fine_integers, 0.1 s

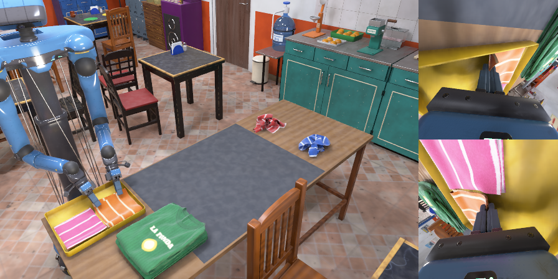R 501 -35 831, 61 17 -77, -78 0 -62, 6. L 500 88 832, 61 -17 -77, 78 0 62, 3. Base. Camera 1772 -310 1981, -65 52 -56, 64 76 -3
50123,-3525,83116,-18257,17237,-4599,608,50036,8767,83240,18272,17249,4643,328,0,0,0

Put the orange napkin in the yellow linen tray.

50003,-3534,82994,-18127,17035,-4870,2104,49956,8725,83186,18113,17061,4853,1828,-4,-5,0
